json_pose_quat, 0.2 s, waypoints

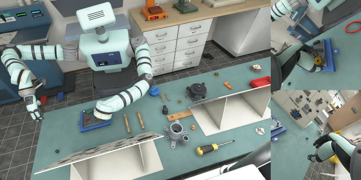R 528 -319 154, 0 0 -100, 99 17 0, 35, tips 12 16 105, 18 63 105, 3 63 106. L 526 -35 59, 0 0 -100, 74 67 0, 36, tips 13 -15 105, 18 -63 105, 3 -63 105. Base. Camera 973 164 738, -67 0 -74, 9 99 -8
{"right": {"position": [0.528, -0.319, 0.154], "rotation": [0.000, 0.645, 0.764, -0.002], "gripper": 0.035, "thumb": [0.012, 0.016, 0.105], "index": [0.018, 0.063, 0.105], "middle": [0.003, 0.063, 0.106]}, "left": {"position": [0.526, -0.035, 0.059], "rotation": [0.000, 0.404, 0.915, 0.000], "gripper": 0.036, "thumb": [0.013, -0.015, 0.105], "index": [0.018, -0.063, 0.105], "middle": [0.003, -0.063, 0.105]}, "base": [0.000, 0.000, 0.000]}

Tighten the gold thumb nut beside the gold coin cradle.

{"right": {"position": [0.529, -0.318, 0.154], "gripper": 0.034, "thumb": [0.013, 0.015, 0.105], "middle": [0.003, 0.064, 0.106]}, "left": {"rotation": [0.000, 0.302, 0.953, 0.000], "index": [0.017, -0.063, 0.105]}, "base": [0.000, 0.000, 0.001]}
